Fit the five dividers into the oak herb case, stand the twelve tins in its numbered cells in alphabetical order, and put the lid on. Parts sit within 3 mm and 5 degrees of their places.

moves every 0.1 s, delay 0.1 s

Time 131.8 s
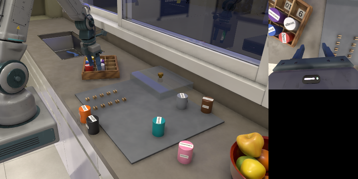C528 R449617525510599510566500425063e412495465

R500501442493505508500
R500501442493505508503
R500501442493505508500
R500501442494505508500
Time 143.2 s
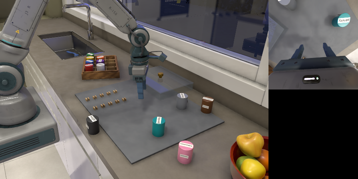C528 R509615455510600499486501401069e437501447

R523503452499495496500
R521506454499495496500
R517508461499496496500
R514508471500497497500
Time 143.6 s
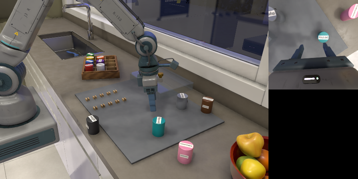C528 R518617435515599499494500400069e442503439

R509506483500498498500
hold
R500500499
hold
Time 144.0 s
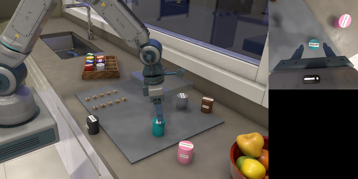C528 R521619428518598500496500400069e445504436

hold
R500512499
R500524498500500500490
R500527498
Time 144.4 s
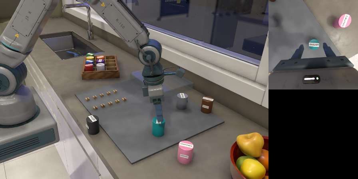C528 R521622428518598499496500400065e447506436

R500520499
R499511500
hold
hold
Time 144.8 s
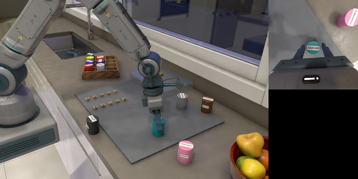C528 R521630428518598500496500400059e450509436

R500499500500500500476
hold
hold
hold
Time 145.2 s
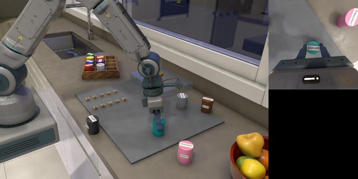C528 R521630428518598500496500400045e450509436

R500498500
R500489500
R500479500
R500472500
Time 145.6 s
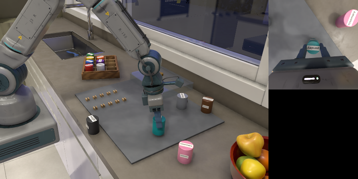C528 R521625428518598500496500400045e448507436

R500471501
R500481501
R499493500
hold
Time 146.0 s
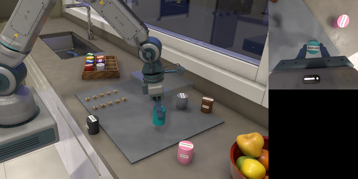C528 R521617428518598500496500400045e443504436

hold
hold
R499483504
R496469510500498500500
R488473526500495500500
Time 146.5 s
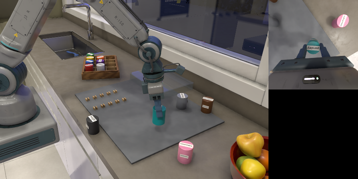C528 R521613429518598500496500400045e439501437

R482488542500493500500
R480498551500492500500
R479500551500492500500
R478500551500491500500
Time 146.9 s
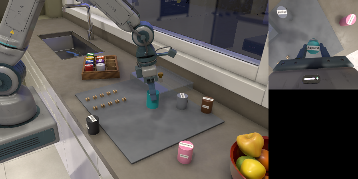C528 R514608447518598501507500400045e432497442

R479499552500491500500
R478499552500491501500
R478499551500491501500
R478499551501492500500
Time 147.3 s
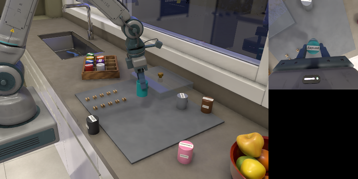C528 R504608468517598503520500402045e427496448

R478500552501492500500
R477500552500491500500
R477501551500491500500
R479500551500492500500
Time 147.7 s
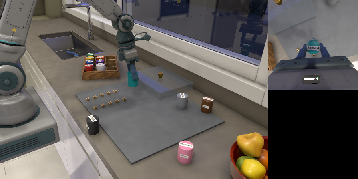C528 R495608491517598506532500405045e424496455

R479499551500492500500
R479499552501491500500
R478499551501491500500
R478500551500491500500
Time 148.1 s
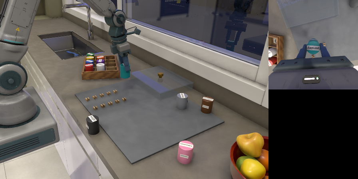C528 R486608513516598508544500410045e423498462

R479500551500491500500
R478500550500492500500
R478499549501492500500
R478499550501491500500
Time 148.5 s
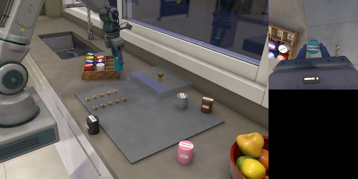C528 R476608534515598510554500416045e422502472

R479500551500491500500
R479500552500491500500
R479500551501492500500
R478500551501492500500
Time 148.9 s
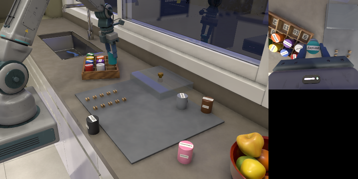C528 R467607556513598511565500424045e422508483

R478500551500491500500
R478500552500491500500
R478500552501491500500
R478499551501491500500
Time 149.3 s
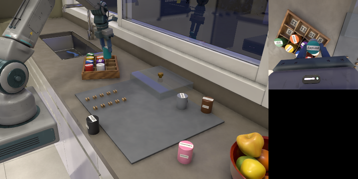C528 R458608578511599513574500433045e421518496

R478500550500492500500
R480503548500492500500
R481506545501493499500
R485507535501494499500
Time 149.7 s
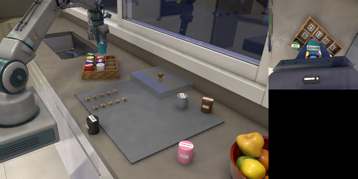C528 R449608599510599514582500443045e419534510

R489506524501496500500
R495503512
R499501504
hold
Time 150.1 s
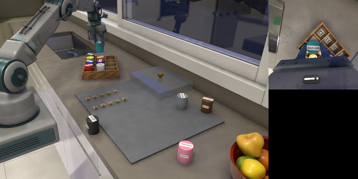C528 R445610608509598515584500446045e418542514

hold
hold
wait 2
R501499500
hold
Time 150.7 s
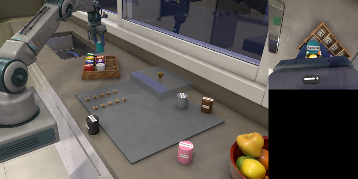C528 R445610608509598515584500446045e418542514

hold
hold
R500513499
R500527499
R500533499
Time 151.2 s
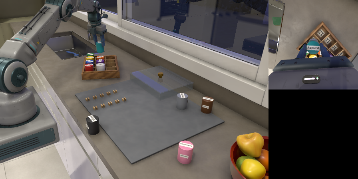C528 R446614608509598515584500446045e419543515

R499530500
R499525499
R499518500
R500511500
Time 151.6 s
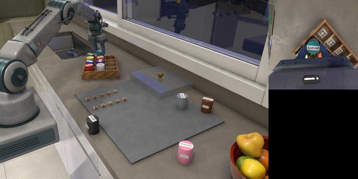C528 R445626608509598515584500446045e419547516

R500507500
hold
hold
hold
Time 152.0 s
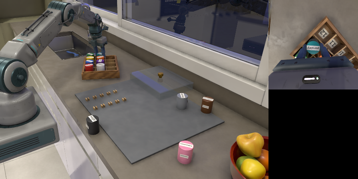C528 R445629608509598515584500446045e419547517

R500500499500500500514
R500500499500500500510
hold
hold
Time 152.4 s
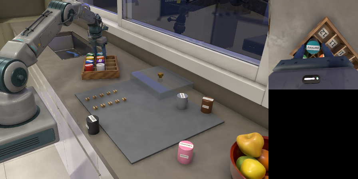C528 R445629608509598515584500446055e419547517

R500490500
R500473500
R504466489
R512473471499499500500
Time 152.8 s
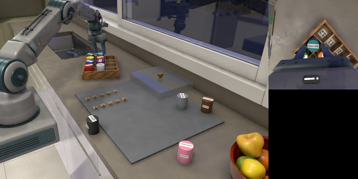C528 R446620607509598515584500446055e419542514

R520484457499500501505
R524493451499500501500
R524499449498500501497
R524500448
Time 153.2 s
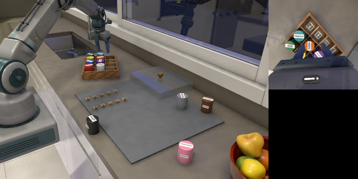C528 R455616587508599514585500447059e424525501

R524500448e514473467
R523500448499500501500
R522500448498500501500
R523501448
